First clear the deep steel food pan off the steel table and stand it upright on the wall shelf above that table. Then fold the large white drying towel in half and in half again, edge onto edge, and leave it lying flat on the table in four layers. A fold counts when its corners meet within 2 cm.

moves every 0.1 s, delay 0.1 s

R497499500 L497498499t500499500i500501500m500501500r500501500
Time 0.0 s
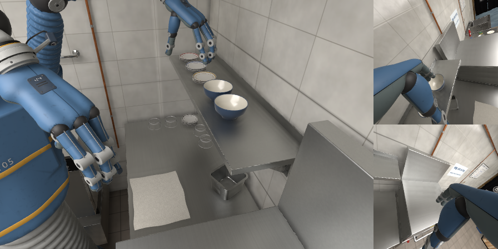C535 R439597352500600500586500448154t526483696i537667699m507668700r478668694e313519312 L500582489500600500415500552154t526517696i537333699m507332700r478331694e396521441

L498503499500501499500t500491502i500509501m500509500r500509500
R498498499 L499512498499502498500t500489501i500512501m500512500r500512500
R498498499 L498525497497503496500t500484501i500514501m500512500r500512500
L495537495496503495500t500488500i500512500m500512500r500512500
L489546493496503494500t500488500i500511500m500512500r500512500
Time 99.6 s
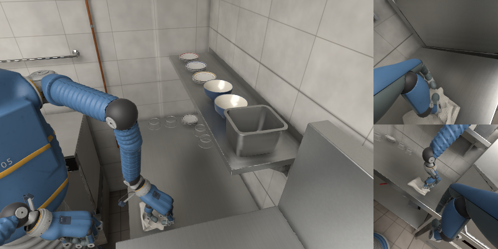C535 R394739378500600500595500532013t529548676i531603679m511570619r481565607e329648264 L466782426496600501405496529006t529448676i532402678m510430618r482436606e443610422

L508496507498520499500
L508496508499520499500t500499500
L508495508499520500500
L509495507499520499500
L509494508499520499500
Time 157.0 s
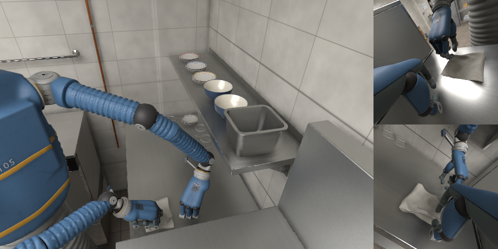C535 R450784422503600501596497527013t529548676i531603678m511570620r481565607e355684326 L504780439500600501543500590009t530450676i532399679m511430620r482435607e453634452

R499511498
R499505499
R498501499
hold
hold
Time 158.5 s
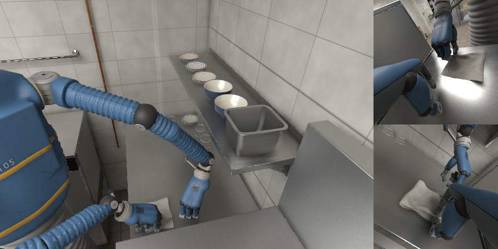C535 R450788422503600501596497527000t530556676i533590679m511570620r481565607e354685327 L504780439500600500543500590009t530450676i532399679m511430620r482435607e453634452

Rt500504499i500495500
Rt500504500i500495500
Rt500505499i501495499
Ri501495499
Rt501504497i501495497m499500499r500500499
Rt501511495i502489494m500500496r500500496
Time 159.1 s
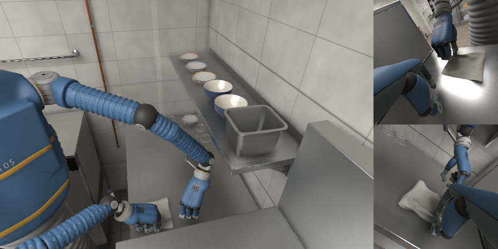C535 R450788422503600501596497527000t530559677i534586680m511570619r481565607e354685327 L504780439500600500543500590009t530450676i532399679m511430620r482435607e453634452

Rt502517491i503483490m500499495r500500495
Rt502519491i503482490m500499495r500500495
Rm500500495r500500495
Rm500500495r500500495
Ri497484490m500500495r500501496
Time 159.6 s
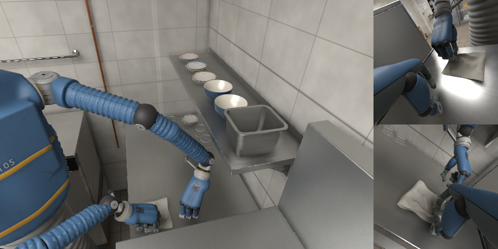C535 R450788422503600501596497527000t529561676i541583679m511569611r481565598e354685327 L504780439500600500543500590009t530450676i532399679m511430620r482435607e453634452

Rm500500495r500501496
Rm500500495r500501496
Rt504516493i496485491m500500495r500501496
Rm500501496r500501496
Rr500502497
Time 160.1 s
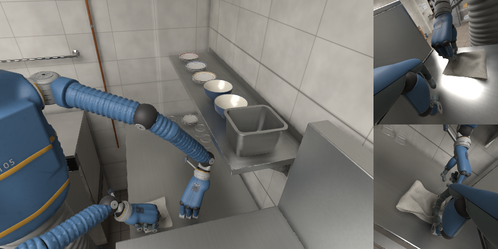C535 R450788422503600501596497527000t527562675i538584679m511570603r481567592e354685327 L504780439500600500543500590009t530450676i532399679m511430620r482435607e453634452

Rm500502498r500502498
Rm500502498
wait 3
R498496500
R497495499
R495495499
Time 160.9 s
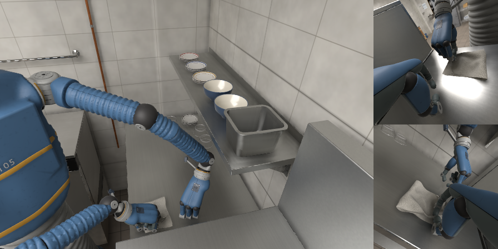C535 R450788422503600501596497527000t527562675i538584679m511572601r481569590e354685327 L504780439500600500543500590009t530450676i532399679m511430620r482435607e453634452

R493497498
R494498499
hold
hold
hold
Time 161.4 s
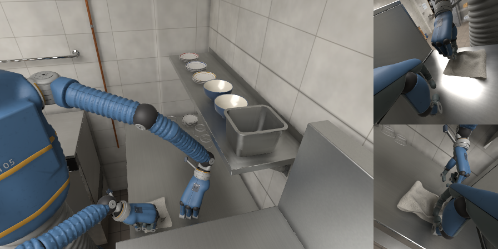C535 R449787422503600501596497527000t527562675i538584679m511572601r481569590e354685326 L504780439500600500543500590009t530450676i532399679m511430620r482435607e453634452

hold
hold
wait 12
Ri499484490
hold
hold
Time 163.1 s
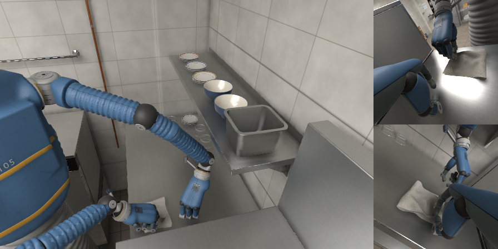C535 R449787422503600501596497527000t527562675i539584679m511572601r481569590e354685326 L504780439500600500543500590009t530450676i532399679m511430620r482435607e453634452

hold
Rt505515493m500500501
Rt504505497i497494494m500498507r500498505
Rt503492500i494511499m500501511r500496512
Rt503486501i494518499m500499515r500499511
Rt503485502i495519501m500499512r500499509
Rt500491501i497510501r500499506
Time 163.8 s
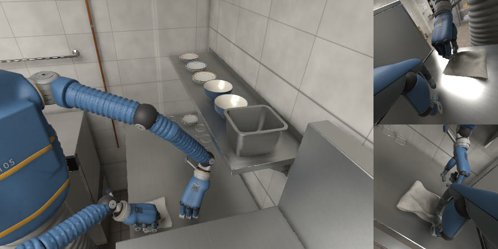C535 R449787422503600501596497527006t530552676i533597678m511571615r481566601e354685326 L504780439500600500543500590009t530450676i532399679m511430620r482435607e453634452

Rt500497500
hold
Rt500501500i500499500
hold
hold
hold
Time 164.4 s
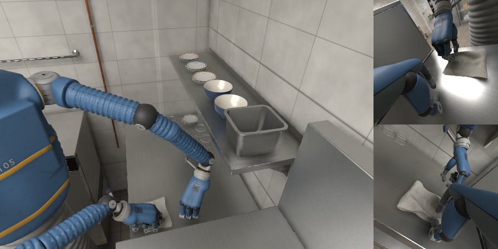C535 R449787422503600501596497527013t530547676i531603678m511570619r481564606e354685326 L504780439500600500543500590009t530450676i532399679m511430620r482435607e453634452

R497498499
R496497499
R494496498
R492496497
R489496496
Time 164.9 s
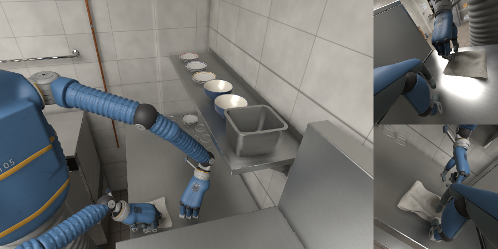C535 R447786421503600501596496527013t530547676i531603678m511570619r481564606e353685324 L504780439500600500543500590009t530450676i532399679m511430620r482435607e453634452

R486497495
R485497494e495503493
R483498493
R483499493
R483498494
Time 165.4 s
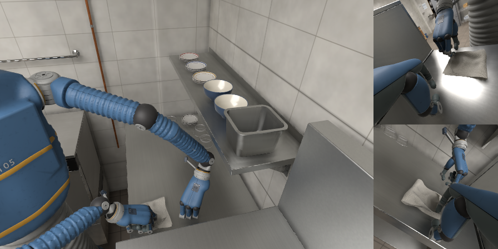C535 R441786418504600501596496527013t530547676i531603678m511570619r481564606e350687318 L504780439499600500543500590009t530450676i532399679m511430620r482435607e453634452

R484496494
R485491494
R488485495
R491478496500500501500e503492492
R494476498e504491495
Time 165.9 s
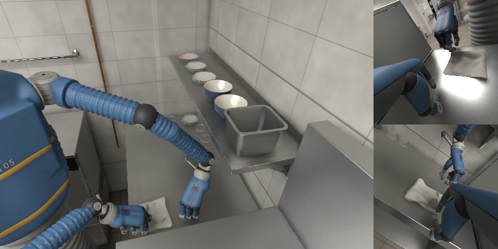C535 R435781416504600501596496527013t530547676i531603678m511570619r481564606e347686312 L504780439499600500543500590009t530450676i532399679m511430620r482435607e453634452

R497483499
hold
hold
hold
R498498500
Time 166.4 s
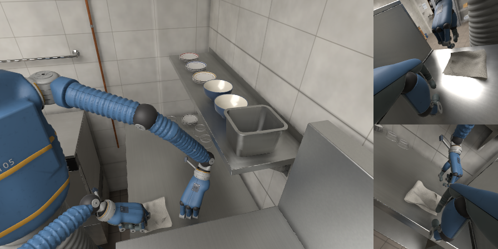C535 R435777415503600501596497527013t530547676i531603678m511570619r481564606e348684311 L504780439500600500543500590009t530450676i532399679m511430620r482435607e453634452

R500498501 L497497499500499499500
R506500502 L494497498500496500500
R512502503 L491496498500492501500
R516505504 L488496497499488502500
R515507504 L486495497499485502500
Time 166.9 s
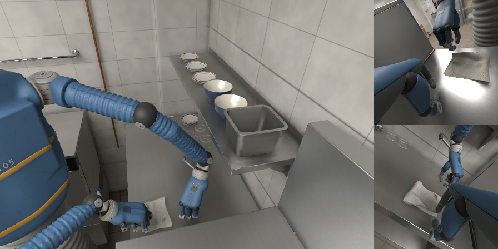C535 R439779417502600501596497527013t530547676i531603678m511570619r481564606e350683314 L502779438499600500535500594009t530450676i532399679m511430620r482435607e454630451

R511510504 L483495496499483502500
R507511503e501506513 L482494495499482502500
R502511501 L481495495499481503500
R499510499 L481495495499481503500
R497508499 L481496496500481503500
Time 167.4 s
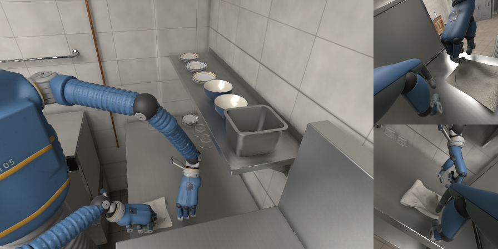C535 R443784418502600501596498527013t530547676i531603678m511570619r481564606e351685319 L494778436496600498505503600009t530450676i532399679m511430620r482435607e455620452

R496507499 L481497495499481503500
R496506499 L480498496499481503500
R497506498 L481498496499481503500
R497504499 L480498497499481503500
R497502499 L480498496498481503500
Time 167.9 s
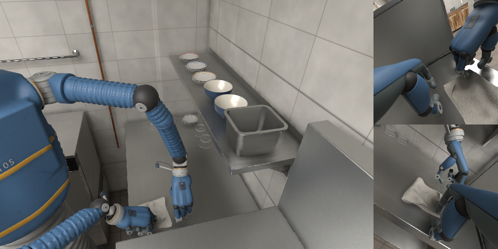C535 R442788418503600501596497527013t530547676i531603678m511570619r481564606e350686319 L486778434493600494472503596009t530450676i532399679m511430620r482435607e456612455

L479500497498481503500
L479501496498481503500e502499511
R498499499 L480501497499481503500e502501510
L480501496499481503500
L480502497499482502500
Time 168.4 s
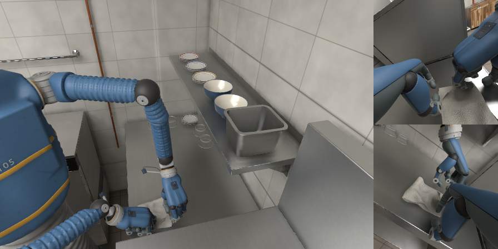C535 R441788417503600501596497527013t530547676i531603678m511570619r481564606e350687319 L478779432491599489443504582009t530450676i532399679m511430620r482435607e456609459

L481502497499484502500
L483502498499486502500
L486501497499489502500
L490500498499491501500
L493500499500494501500
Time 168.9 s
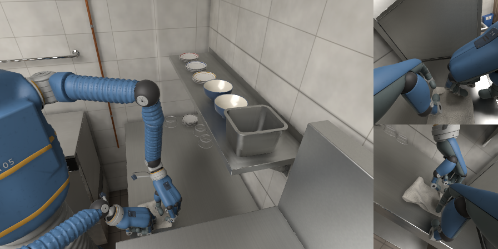C535 R441788417503600501596497527013t530547676i531603678m511570619r481564606e350687319 L471781431492599485425504566009t530450676i532399679m511430620r482435607e456611458

L495499499
hold
hold
hold
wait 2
L499498499
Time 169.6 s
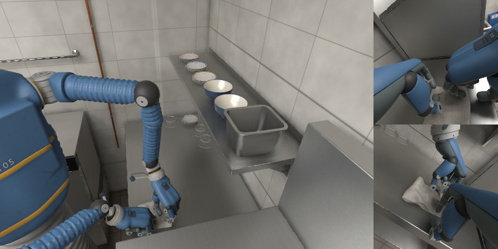C535 R441788417503600501596497527013t530547676i531603678m511570619r481564606e350687319 L470781431491599485424503565009t530450676i532399679m511430620r482435607e456611458

hold
hold
L499498499
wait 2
R499500500 L497506500499500499500
L497513500
R498501500 L496518501499500499500
R498500500 L498515501499500499500
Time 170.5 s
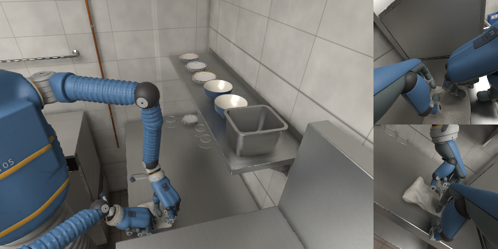C535 R442789417503600501596497527013t530547676i531603678m511570619r481564606e350687320 L470784430492598485424504565009t530450676i532399679m511430620r482435607e456616458

L498508501
L498502500
hold
Ri500501500
hold
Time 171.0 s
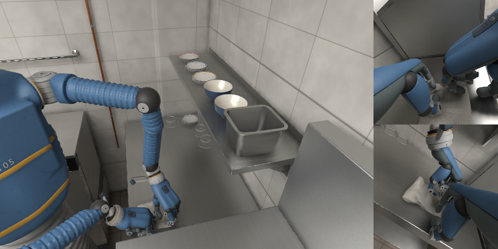C535 R441789417503600501596497527013t530547676i531602678m511570619r481564606e350687320 L470788431492598484424505565009t530450676i532399679m511430620r482435607e456619458

hold
R499500500 Lt500496500i501505500
Ri500500501
Li501505500
Lt500497500i501505500
Li500505500
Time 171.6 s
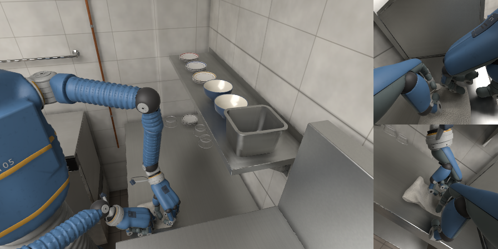C535 R442789417503600501596497527013t530548676i532602678m511570619r481564606e350687320 L470788431492598484424505565003t530446677i533405679m511430620r482435607e456619458

Lt500497500i500505500
Ri499501501 Lt500496500i500505500
Lt500496500i501505500
Lt500495499i501506499
Lt500495499i501506499
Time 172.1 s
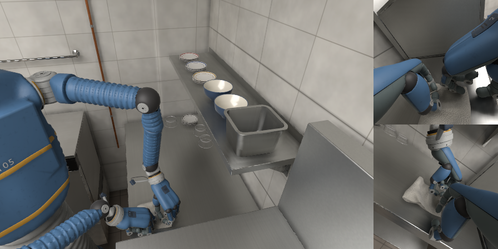C535 R442789417503600501596496527013t530548676i531602678m511570619r481564606e350687320 L470788431492598484424505565000t530441677i533412679m511430620r482435607e456619458

Lt500495499
Ri500502501 Li501505499
Ri499502501 Lt500497498i500504498m500500499r500500499
Lt502490495i502511494m500500495r500500496
Lt503484492i503516490m500501495r500500495
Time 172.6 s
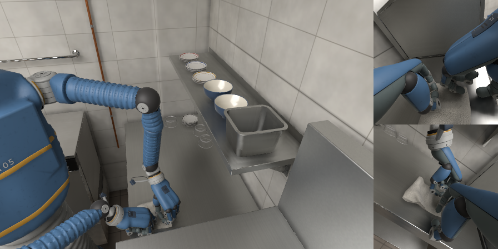C535 R442789417503600501596496527013t530548676i531603678m511570619r481564606e350687320 L470788431492598484424505565000t529439676i534415679m511430619r482435606e456619458

Lt503483492i504517490m500501495r500500495
Lm500500495r500500495
Lm500500495r500500495
Lm500500495r500499495
Lm500500495r500499496
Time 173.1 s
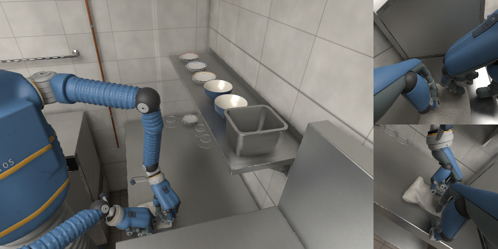C535 R442789417503600501596496527013t530548676i531603678m511570619r481564606e350687320 L470788431492598484424504565000t530436674i534416678m511431611r482435598e456619458

Lm500500495r500499496
Lm500500495r500499496
Lm500499496
Lm500499497r500498497
Lm500498498
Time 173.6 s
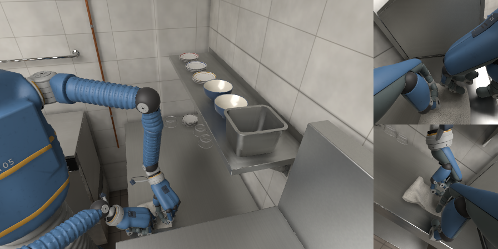C535 R442789417503600501596496527013t530548676i531603678m511570619r481564606e350687320 L470788431492598484424505565000t530436674i534416679m511430603r482433592e456619458

Lm500498498r500498498
hold
hold
Ri499502502 L501499499
L504499498
L506499496
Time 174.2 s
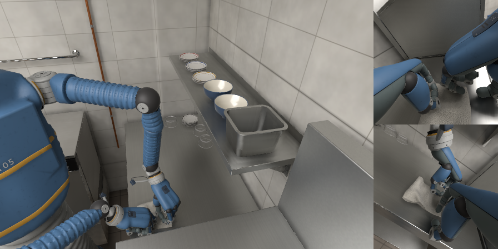C535 R442789418503600501596496527013t530548676i531603679m511570619r481564606e350687320 L471788430492598484424505565000t530436674i534416679m511428601r482431590e456619458

L507498496
L508498496
L508498496
Ri500502501 L505499497
L502498498
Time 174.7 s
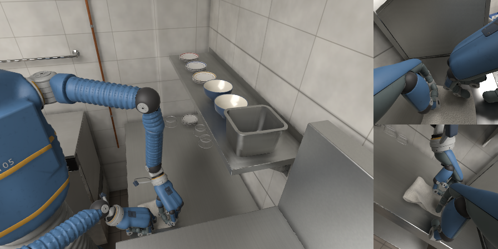C535 R442789418503600501596496527013t530548676i531603679m511570619r481564606e350687320 L475788429492598484424504565000t530436674i534416679m511428601r482431590e456619458

Ri500502500 L500498499
hold
Ri499501500
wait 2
L499498498
L500498496
Ri500500501 L501498495
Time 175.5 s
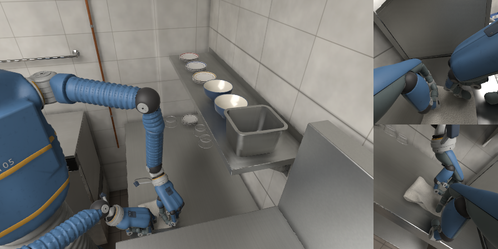C535 R442789418503600501596496527013t530548676i531604678m511570619r481564606e350687320 L475788428492598484424505565000t530436674i534416679m511428601r482431590e456619458

L501498495
hold
L499498498
hold
Ri500499501
hold
Lt502486494i503516491r500500501
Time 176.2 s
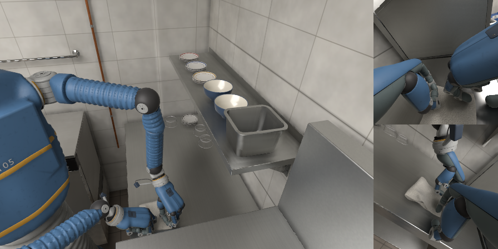C535 R442789418503600501596496527013t530547676i531603679m511570619r481564606e350687320 L476788427492598484424505565000t530436674i534416679m511428601r482431590e456619457

Lt502493497i502508494m500500503r500501504
Lt500505500i499494498m500503511r500504510
Ri499500500 Lt499514503i496485500m500501511r500501511
Lt500515502i497484500m499503513r500501509
Lm499500509r500501508
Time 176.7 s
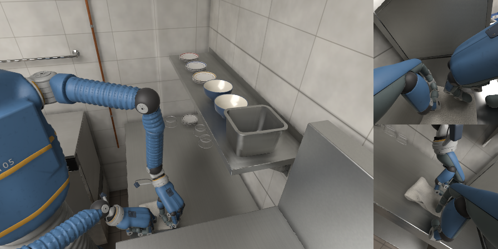C535 R442789418503600501596496527013t530547676i531602679m511570619r481564606e350687320 L476788427492598484424505565000t530444676i533406678m511430612r482434600e456619457

Lt500505500i499496500
Lt500503500m500499503
hold
Lt500501500i500501500
hold
Lt500499500
L499498499
L501498498t500498500
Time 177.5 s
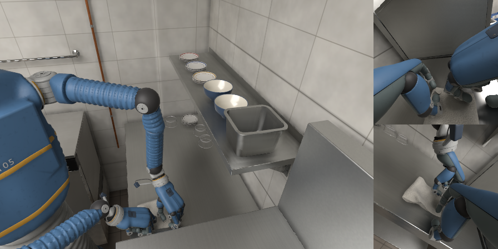C535 R442789418503600501596496527013t530547676i531602679m511570619r481564606e350687320 L476788427492598484424505565011t530452676i532399678m511430620r482435607e456618457

L502498496
L504499495t500499501
Ri500501500 L505499494
L506499494
L506499493
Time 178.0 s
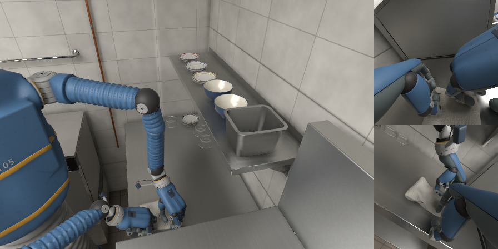C535 R442789417503600501596496527013t530547676i531603678m511570619r481564606e350687320 L478788425492598484424504565010t530451676i532399678m511430620r482435607e456618456

Ri499501500 L507499493t499499500
Ri499500500 L506499494
L505499495
L504499496
Ri500498500
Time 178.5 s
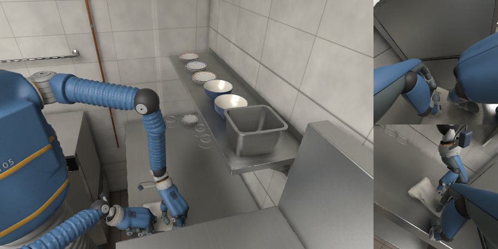C535 R442789417503600501596496527014t530547676i531604678m511570619r481564606e350687320 L481788422492598484424504565010t530450676i532399678m511430620r482435607e456618456

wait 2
Ri500498500
hold
Ri500498500
Ri500498500 L498498500
L498497500
R497499500i500498500e500502503 L498495500
R497497500 L498493500t499499499
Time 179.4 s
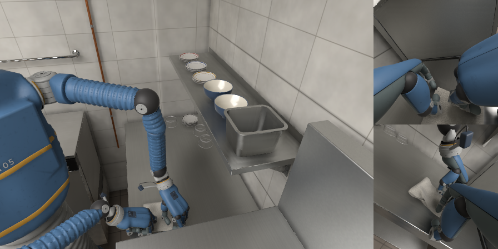C535 R442789417503600501596496527013t530547676i531602678m511570619r481564606e350687320 L482788422492598484424504565009t529450676i532399678m511430620r482435607e456618455

R497493499 L500488500
R498488499 L502483500t500501500
R494481497 L507478501
R487475495i500501500e501492487 L511477503500500500500
R478471491e496493478 L517477504
